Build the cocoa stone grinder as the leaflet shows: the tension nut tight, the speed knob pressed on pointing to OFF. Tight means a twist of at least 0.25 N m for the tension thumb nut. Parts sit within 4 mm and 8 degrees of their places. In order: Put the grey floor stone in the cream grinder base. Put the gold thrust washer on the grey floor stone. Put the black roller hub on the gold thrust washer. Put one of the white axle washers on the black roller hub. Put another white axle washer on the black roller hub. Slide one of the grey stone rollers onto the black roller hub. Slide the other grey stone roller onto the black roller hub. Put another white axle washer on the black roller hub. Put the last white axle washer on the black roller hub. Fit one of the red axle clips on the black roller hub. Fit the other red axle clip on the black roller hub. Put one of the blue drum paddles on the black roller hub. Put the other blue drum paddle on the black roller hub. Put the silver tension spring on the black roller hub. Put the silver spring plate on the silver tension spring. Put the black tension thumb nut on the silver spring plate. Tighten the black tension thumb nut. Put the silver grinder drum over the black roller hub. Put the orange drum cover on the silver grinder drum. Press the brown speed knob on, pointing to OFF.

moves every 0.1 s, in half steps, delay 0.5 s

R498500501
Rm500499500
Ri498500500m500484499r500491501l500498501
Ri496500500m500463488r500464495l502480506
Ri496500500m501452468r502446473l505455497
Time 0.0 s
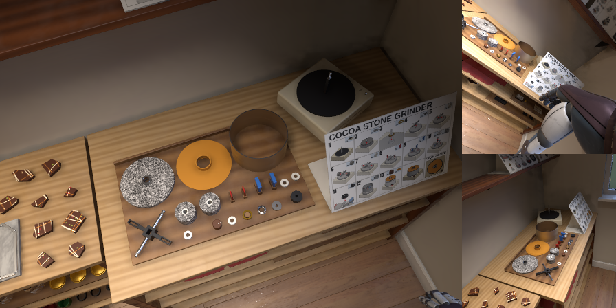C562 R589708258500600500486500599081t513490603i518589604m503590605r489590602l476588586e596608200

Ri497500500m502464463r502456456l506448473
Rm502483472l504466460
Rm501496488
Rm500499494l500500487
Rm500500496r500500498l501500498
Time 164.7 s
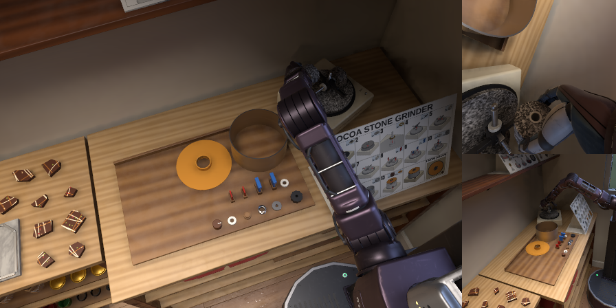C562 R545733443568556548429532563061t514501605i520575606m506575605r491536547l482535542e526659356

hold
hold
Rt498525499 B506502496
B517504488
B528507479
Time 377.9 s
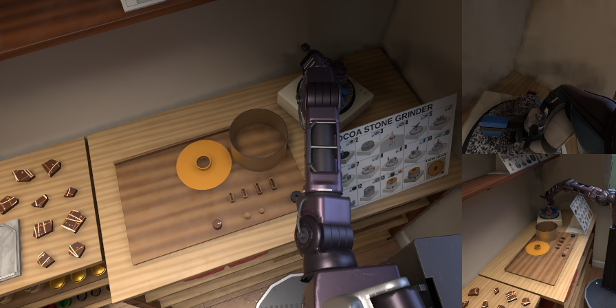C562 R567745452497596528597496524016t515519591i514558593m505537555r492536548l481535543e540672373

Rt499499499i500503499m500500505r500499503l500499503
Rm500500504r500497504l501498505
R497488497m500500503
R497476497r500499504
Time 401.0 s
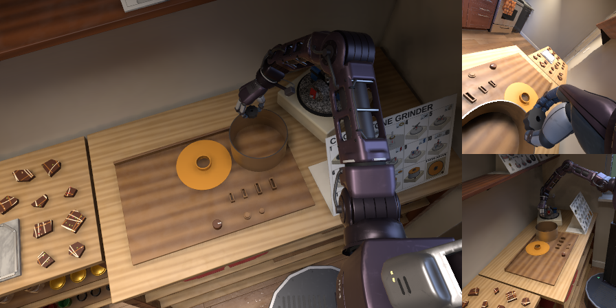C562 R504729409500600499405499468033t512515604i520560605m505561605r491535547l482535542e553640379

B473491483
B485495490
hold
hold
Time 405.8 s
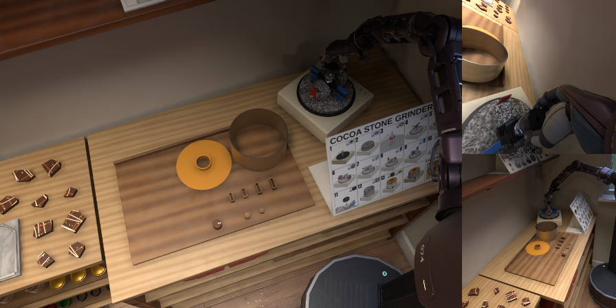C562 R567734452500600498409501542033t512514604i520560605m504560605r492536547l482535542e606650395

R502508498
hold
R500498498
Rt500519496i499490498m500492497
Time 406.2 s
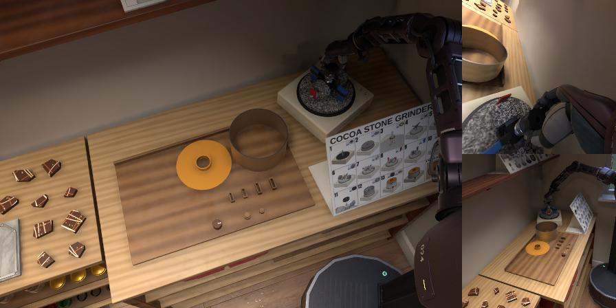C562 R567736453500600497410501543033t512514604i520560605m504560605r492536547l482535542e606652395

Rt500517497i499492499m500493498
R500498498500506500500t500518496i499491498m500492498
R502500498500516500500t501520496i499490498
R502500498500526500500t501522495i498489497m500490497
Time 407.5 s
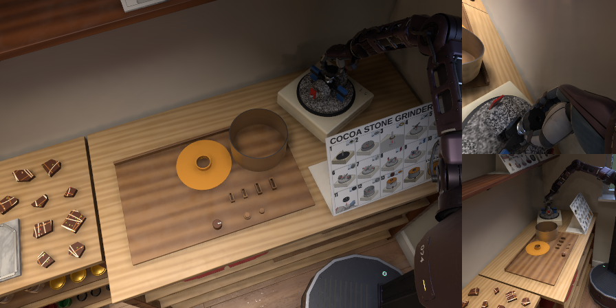C562 R567738453498600497427501568033t512515604i520560605m505560605r492536547l482535542e605648395

R500500496500540498500t503516497
R500500496500540498500i499492499m500493498
R500500496500538500500
R502500496500538500500t502518496i499491498m500492498
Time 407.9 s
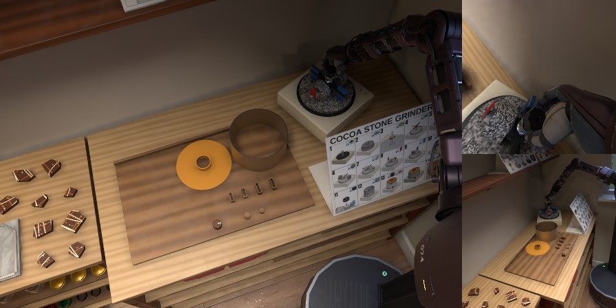C562 R567738452497600498452501588033t511515604i521560605m505560605r492536547l482535542e603645394

R502500496500540500500
R500500496500540500500t502516497m500492498
R500500494500536500500
R500500494500530500500t503516497e458502491
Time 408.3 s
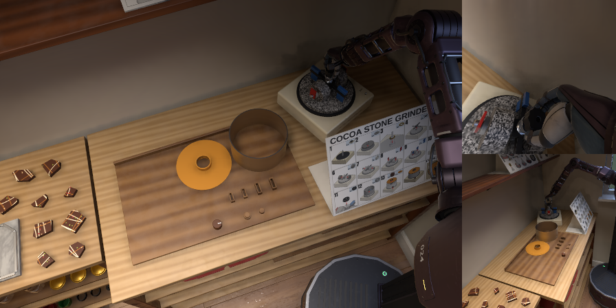C562 R567738452497600498478501598033t512514605i520560605m505560605r492536547l482535542e596643393

R502500494500520500500t503518496i498490498m500491497
Rt504521495i498489497m499490496
Rt504523494i498488497m499489496
hold
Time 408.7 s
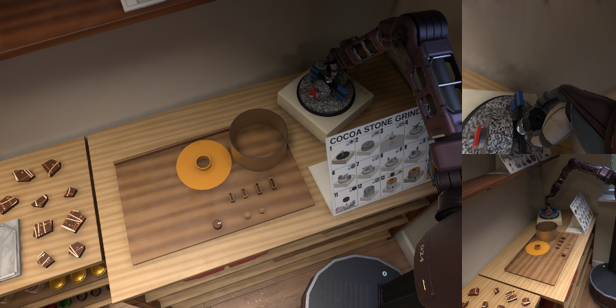C562 R567738452496600499506501600033t512515604i521560605m505560605r492536547l482535542e588642391

Ri498487497
Rt501517497i499490498m500492498
Rt500506499i500497499m500497499
Rt500499500i500501500m500501500
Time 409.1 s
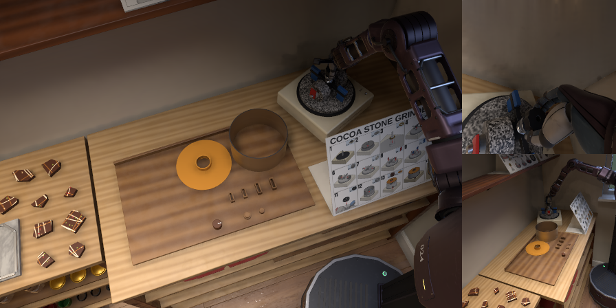C562 R567738452496600500518501598033t513515604i520560605m505560605r492536547l482535542e582642390

Rt500497500i500503500m500503500
R500500496t500495500i500504500m500505500
Rt500488500i499512500m500512500r500500503l500499503
Rt500492500m501511500r500499503l500499502
Ri499507500m501507500r500498506l501498505
Rr500499503l500499502
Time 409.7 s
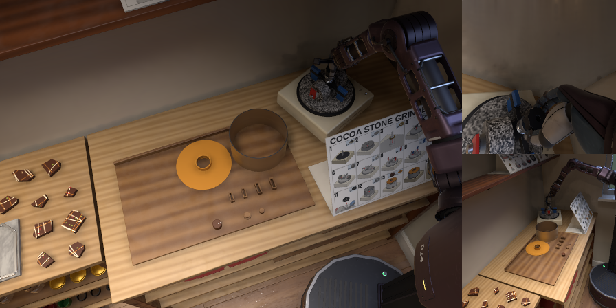C562 R567738452496600500518501598034t513515604i521562605m504561605r492536547l482535542e582642390

Rr500500503l501498503
R500496498r500500502l500499502
R500486498500498500500
R500474498500494500500r500500502l500500501
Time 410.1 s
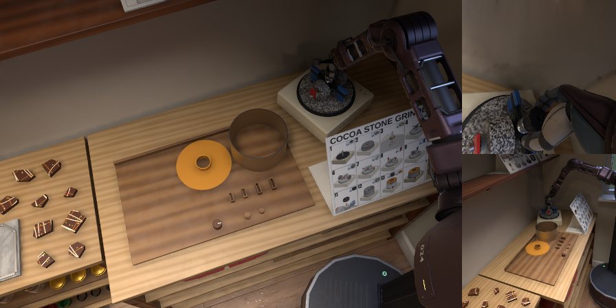C562 R567738452496600500518501598054t513505605i520572605m505572605r492535549l482534544e582642390

R498476496500482500500l500500501
R500486496500470500500r500500501
R502492496500464500500l500500501
R502494498500462500500
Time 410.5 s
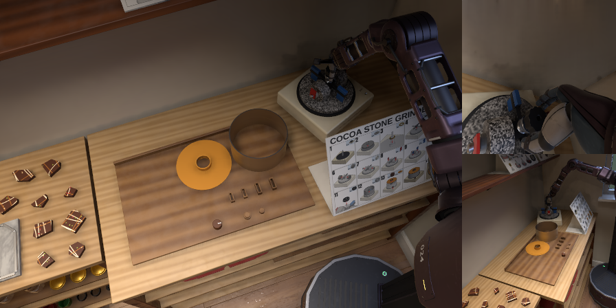C562 R567738452496600500518501598057t513504604i520574605m505574605r492534553l482532548e582642390

R500496498500462500500
R500496498500464500500
R500496496500464500500
R500494496500462500500
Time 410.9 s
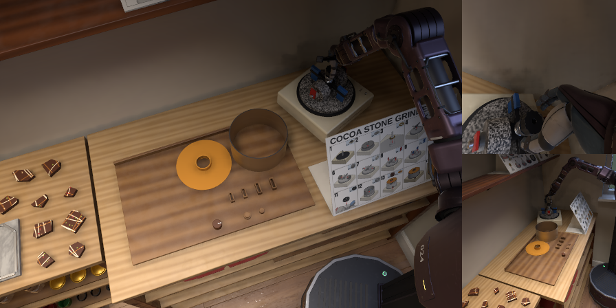C562 R567734452497600499506501600057t513504604i520574605m505574605r492534555l482532549e585638389

R500494498500462500500
R500494498500462500500
R500496496500462500500
R498494498500462500500
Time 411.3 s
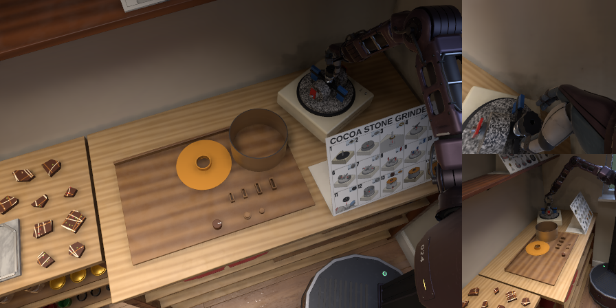C562 R567733452497600498479501598057t513504604i520574605m505574605r492534555l482532550e594638391

R500496498500464500500
R500494498500464500500
R500494498500464500500
R500494498500462500500
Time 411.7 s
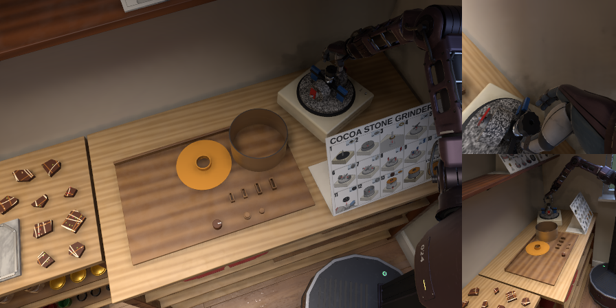C562 R567733452498600497454501589057t513504604i520574605m505574605r492534555l482532550e599639392

R500496498500462502500
R500496498500464502500
R500496498500470500500
R500498496500476500500
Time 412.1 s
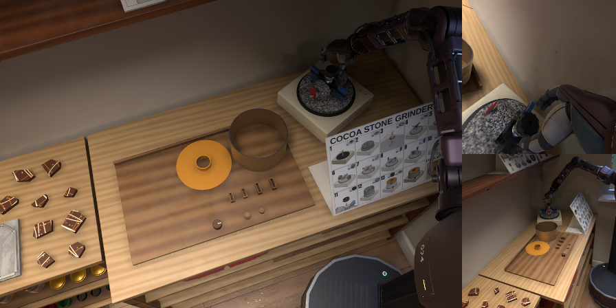C562 R567732452499600497435501576057t513504604i520574605m505574605r492534555l482532550e602641393

R500498496500486500500
hold
hold
hold
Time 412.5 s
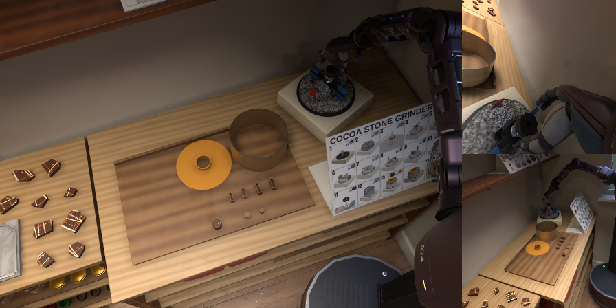C562 R567731453499600497415501553057t513504604i520574605m505574605r492534555l482532550e604645394

Rt503503501i501503500
Rt524515500i501513498m500509501r500499506l501500501
Rt543536489i502532489m500527499r499506527l500500512
Rt543555474i502535484m499545488r495539545l494519534
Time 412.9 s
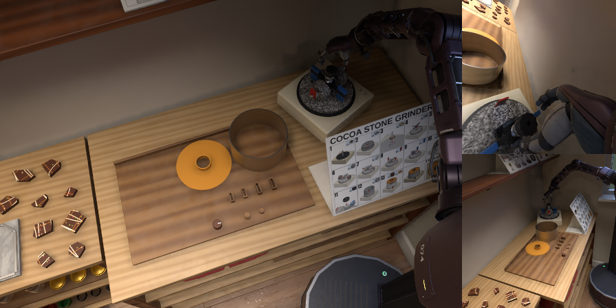C562 R567731453500600496410501543057t513504604i520574605m505574605r492534555l482532550e604647394

Rt519564462i501527484m498541484r494577529l485554531
Rt493553465i500515489r495578503l485566512
Rt485530479i500507493m499509493r497550485l488553490
Rt489510494i499500500m500501499l496523487
Rt496495505i495481514m499481511r500496502
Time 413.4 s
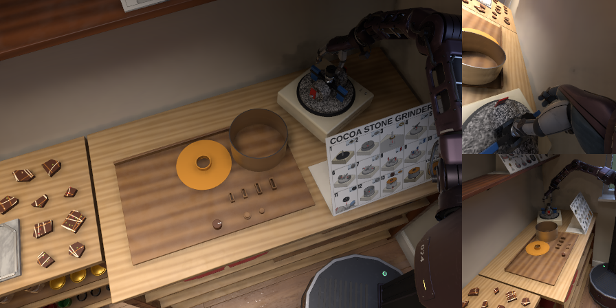C562 R567731453499600496410501543056t546525602i521595600m506591606r491534572l482531557e604647394

Rt495482511i493456521m499444513r501464514l501487508
Rt486471511i494437514m501419486r504427499l508451510
Rt476463502i498445504m502434464r506428468l514435486
Rt475468494i500466497m503467462r505454459l513449467
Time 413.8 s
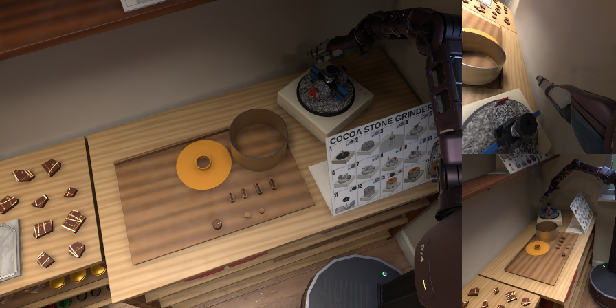C562 R567731453499600496410501543023t551585563i522617586m504625591r486615588l466598577e604647394

Rt483479495l509479466
Rt490489497i500493498m500498494
Rt496496499i500498500m500499496r500499494
R496500498502500506500t498498499r500500496
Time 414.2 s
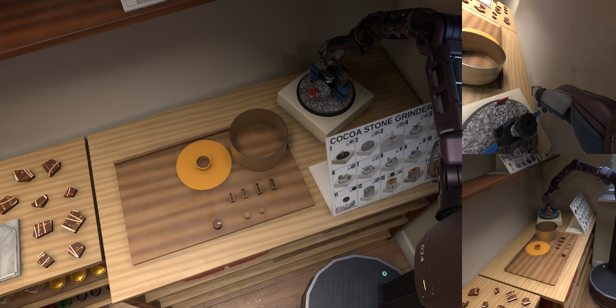C562 R567731453499600496410501543000t540565574i514564608m503554595r488562597l471569587e604647394

R490502502506500518500t499499499
R488506504508500528500
R488508506511500530500
R488510506511500530500
